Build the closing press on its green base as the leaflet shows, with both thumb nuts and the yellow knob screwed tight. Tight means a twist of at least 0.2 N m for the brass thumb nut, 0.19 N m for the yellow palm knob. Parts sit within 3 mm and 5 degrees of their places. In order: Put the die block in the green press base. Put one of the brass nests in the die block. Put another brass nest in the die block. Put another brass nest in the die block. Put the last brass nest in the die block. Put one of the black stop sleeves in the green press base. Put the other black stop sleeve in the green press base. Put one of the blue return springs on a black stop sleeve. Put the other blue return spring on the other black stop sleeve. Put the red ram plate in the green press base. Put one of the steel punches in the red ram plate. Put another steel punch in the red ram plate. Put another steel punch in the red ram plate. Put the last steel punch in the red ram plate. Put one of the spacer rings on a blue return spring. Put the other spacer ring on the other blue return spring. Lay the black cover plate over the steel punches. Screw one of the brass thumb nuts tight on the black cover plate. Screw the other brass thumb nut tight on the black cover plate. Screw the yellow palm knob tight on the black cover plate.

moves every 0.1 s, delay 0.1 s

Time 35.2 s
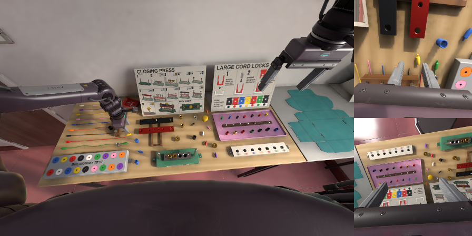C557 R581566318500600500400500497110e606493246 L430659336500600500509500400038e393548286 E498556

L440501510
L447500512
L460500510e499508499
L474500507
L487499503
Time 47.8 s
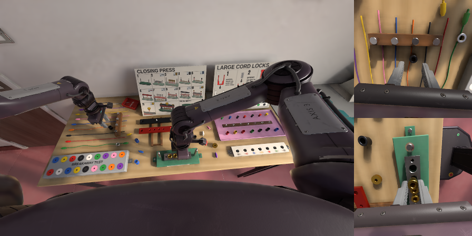C557 R508658297500600500509500400021e572555310 L397660344500600500509500400038e388551280 E498556

hold
hold
hold
hold
R500500501
hold
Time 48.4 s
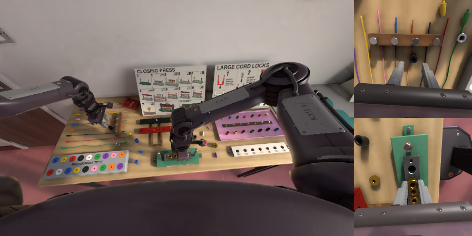C557 R508659297500600500509500400021e572556310 L397660344500600500509500400038e388551280 E498556

hold
hold
R500499498
hold
R500500498
R500503498
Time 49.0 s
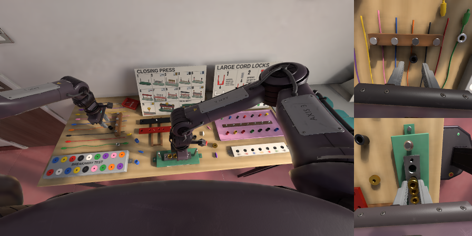C557 R507659297500600500509500400021e571556310 L397660344500600500509500400038e388551280 E498556

R501505498
R501505499
R501505499
R501505499
R502505499
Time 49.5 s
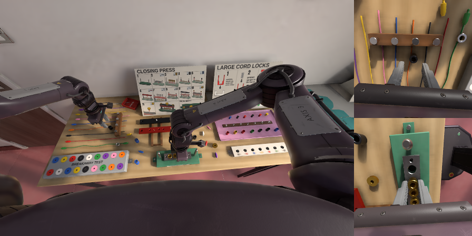C557 R507662297500600500509500400021e571558310 L397660344500600500509500400038e388551280 E498556

R502505499
R502504499
R501503499500500500500
R501502499500500500515
R501501499500500500514
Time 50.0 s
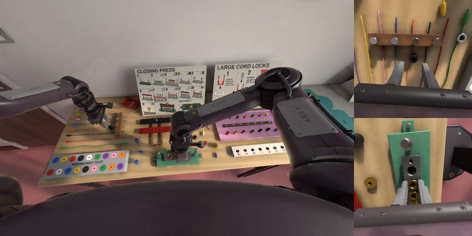C557 R507664297500600500509500400021e571559310 L398660344500600500509500400038e388551280 E498556

hold
hold
R501499499
hold
hold
hold
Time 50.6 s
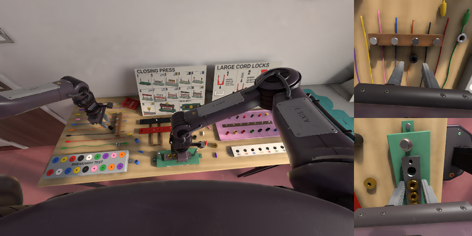C557 R507665297500600500509500400035e570559310 L397660344500600500509500400038e388551280 E498556

R501489501
R502480504e503485501
R502481515
R503488528500500500504
R504495543
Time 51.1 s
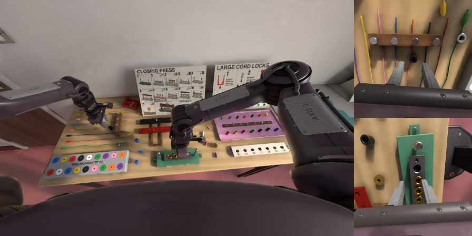C557 R507658302500600500509500400035e572555310 L397660344500600500509500400038e388551280 E498556

R505500553500501500500
R506502558e494494501
R506501557
R505500554
R505501547
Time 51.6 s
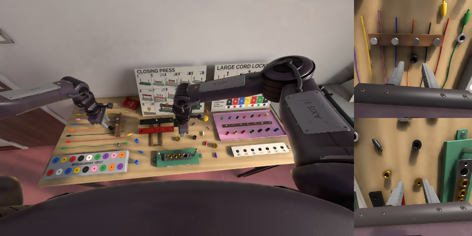C557 R510659332500600499508499400039e571552310 L397660344500600500509500400038e388551280 E498556

R504501535
R503500522
R502499511
hold
hold
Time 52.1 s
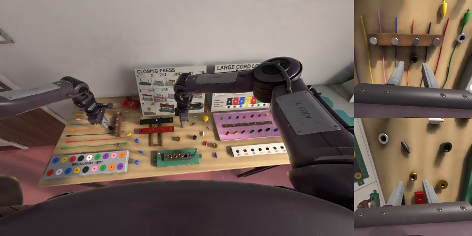C557 R511659346500600499509499400039e566553310 L397660343500600500509500400038e388551279 E498556

hold
R501512499
R501524499
R502526498
R501520499
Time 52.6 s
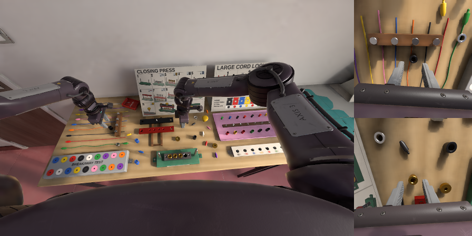C557 R511666346500600499508499400039e564557310 L397660343500600500509500400038e388551280 E498556

R501511498
hold
hold
R501499499500501501461
hold
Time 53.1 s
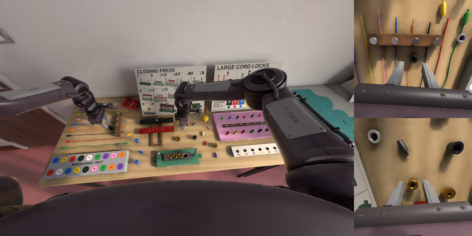C557 R511670346500600500508500400039e563560310 L397660343500600500509500400038e388551280 E498556

R501500499500500500500
hold
hold
hold
hold
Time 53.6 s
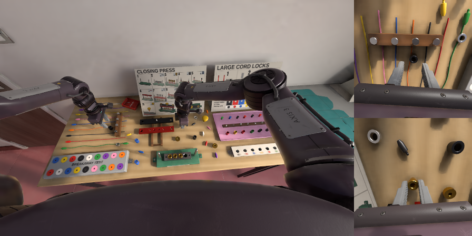C557 R511670346500600500508500400022e563560310 L397660343500600500509500400038e388551280 E498556

hold
R501486499e501490500
R501473498e503482502
R502464496
R502464491
R502474477
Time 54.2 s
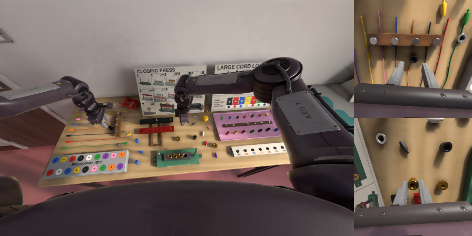C557 R511658345500600500508500400022e566553310 L397660343500600500509500400038e388551279 E498556

R503488462
R504497449e517497496
R504499441e517500497
R505500437e513503497 Le503501504
R504501438e509505498
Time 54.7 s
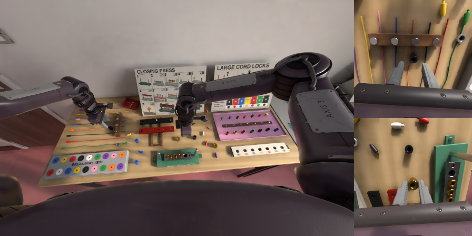C557 R513654321500600500508500400022e576549309 L397660343500600500509500400038e388551280 E498556

R504503446e503507499
R503506456e500509500
R503512473e496511500
R502515487
R501511495
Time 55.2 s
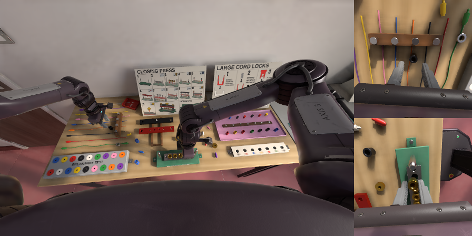C557 R514658298500600500508500400022e578553309 L397660344500600500509500400038e388551280 E498556

hold
hold
R501499498
hold
R501500499
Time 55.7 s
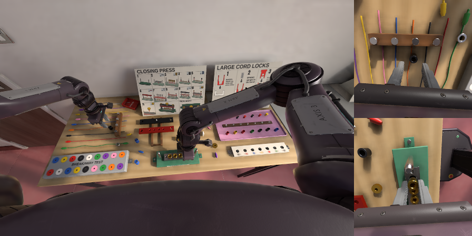C557 R514660297500600500508500400022e578555308 L397660344500600500509500400038e388551280 E498556

R501502500
R501503499
R501504499
R501504499
R501504499
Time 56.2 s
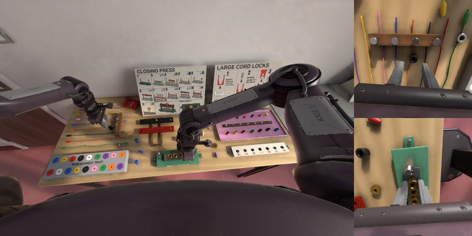C557 R514662297500600500508500400022e578556308 L397660344500600500509500400038e388551280 E498556

R501504499
R501504499
R501504499
R501504499
R501503499
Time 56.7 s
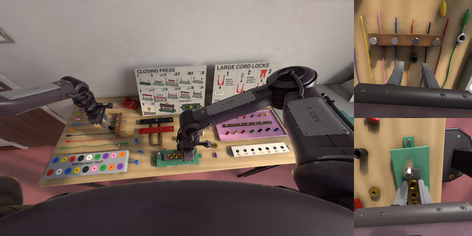C557 R514664297500600500508500400022e577558308 L397660344500600500509500400038e388551280 E498556

R501502499500500500514
R501501499500500500513
hold
hold
hold
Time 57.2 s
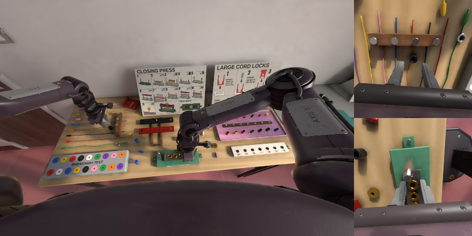C557 R514665297500600500508500400035e577558308 L397660344500600500509500400038e388551280 E498556

hold
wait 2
R501489500
R503480503
R507482512
R513489522500500500505
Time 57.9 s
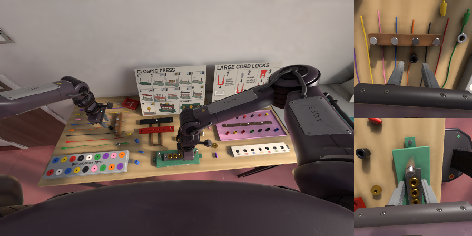C557 R514661298500600500508500400035e578556308 L397660344500600500509500400038e388551280 E498556

R520496534e516488496
R524501543
R525503544
R523503539501500500497
R517502529
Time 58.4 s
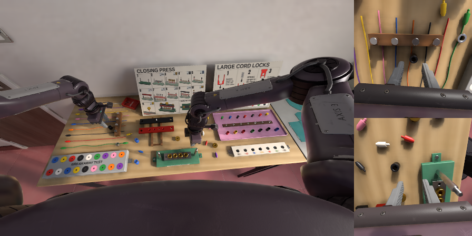C557 R524658317500600499508499400040e587550306 L397659344500600500509500400038e388551280 E498556

R511501519
R506500509500500500507
hold
hold
hold
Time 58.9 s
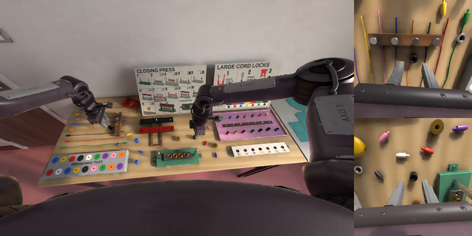C557 R530659327500600500508500400037e589550305 L397659344500600500509500400038e388551280 E498556

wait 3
R500511498
R500522497e492511503
R501524497e491513503
R501519499e493510502
R501511499
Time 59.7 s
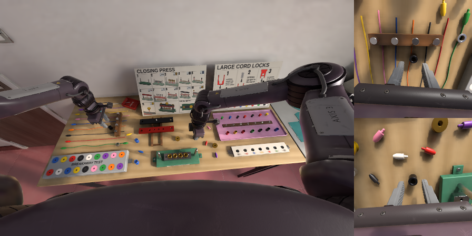C557 R529667326500600500508500400037e586554306 L397660344500600500509500400038e388551280 E498556

hold
hold
R501499499500500501463
hold
hold
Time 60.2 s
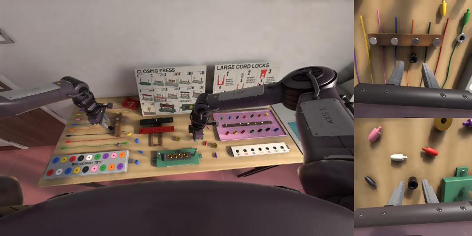C557 R529670326500600500508500400037e586556306 L397660344500600500509500400038e388551280 E498556

hold
hold
hold
hold
hold
R501486499
